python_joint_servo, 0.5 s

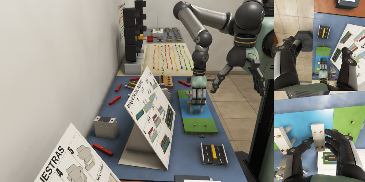R joints 109 1 -107 114 -65 10 119, 364 63 85, -1 3 -100, 12 99 3, 28, tips 0 -24 145, 23 21 147, 0 22 147, -23 22 147. L joints 13 134 4 129 -72 44 -52, 339 404 310, 0 0 -100, 100 -9 0, 126, tips 0 76 145, 23 -74 147, 0 -74 147, -23 -74 147. Torso joints 630. Base. Camera 676 1082 636, -1 -90 -43, -100 2 -3
right.servo_j([1.897, 0.016, -1.873, 1.989, -1.140, 0.174, 2.084])
right.gripper.move(0.028)
right.move_thumb(0.000, -0.024, 0.145)
right.move_index(0.023, 0.021, 0.147)
right.move_middle(0.000, 0.022, 0.147)
right.move_ring(-0.023, 0.022, 0.147)
left.servo_j([0.219, 2.345, 0.070, 2.250, -1.255, 0.771, -0.916])
left.gripper.move(0.126)
left.move_thumb(0.000, 0.076, 0.145)
left.move_index(0.023, -0.074, 0.147)
left.move_middle(0.000, -0.074, 0.147)
left.move_ring(-0.023, -0.074, 0.147)
torso.move(0.630)
base.move(0.000, 0.000, 0.000)

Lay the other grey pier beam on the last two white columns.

right.servo_j([1.895, 0.015, -1.875, 1.989, -1.139, 0.172, 2.084])
right.gripper.move(0.041)
right.move_thumb(0.000, -0.032, 0.145)
right.move_index(0.023, 0.029, 0.147)
right.move_middle(0.000, 0.030, 0.147)
right.move_ring(-0.023, 0.030, 0.147)
left.servo_j([0.220, 2.345, 0.070, 2.250, -1.255, 0.772, -0.916])
